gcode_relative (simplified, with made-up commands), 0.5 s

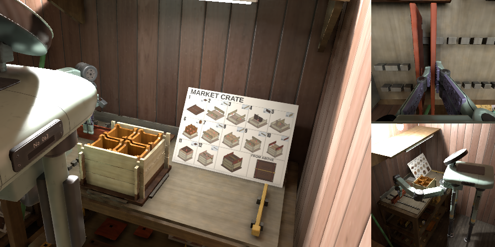R 746 130 66, 0 0 -100, -99 15 0, 8. Base. Camera -379 -470 663, 90 15 -41, 19 -98 6

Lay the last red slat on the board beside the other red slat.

G91 G1 X0.1 Y0.1 Z-6.3 A0.1 B-0.1 C0.0 S18.2
